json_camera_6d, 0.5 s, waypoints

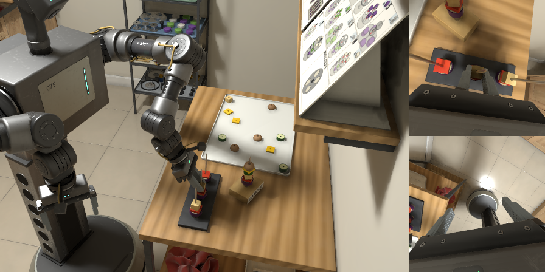R -346 213 1035, -3 77 63, -89 27 -36, 110. L -14 166 1341, 51 73 45, -21 61 -76, 24. Base. Camera 1053, 3 -77 -63
{"right": {"position": [-0.346, 0.213, 1.035], "rotation": [0.447, 0.577, -0.684, -0.894, 0.265, -0.361], "gripper": 0.110}, "left": {"position": [-0.014, 0.166, 1.341], "rotation": [0.835, -0.294, -0.464, -0.206, 0.615, -0.761], "gripper": 0.024}, "base": [0.000, 0.000, 0.000]}

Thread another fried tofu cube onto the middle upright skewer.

{"right": {"position": [-0.346, 0.212, 1.036], "rotation": [0.447, 0.577, -0.684, -0.894, 0.265, -0.361], "gripper": 0.110}, "left": {"position": [-0.014, 0.169, 1.343], "rotation": [0.835, -0.295, -0.465, -0.207, 0.614, -0.762], "gripper": 0.037}, "base": [0.000, 0.000, 0.000]}
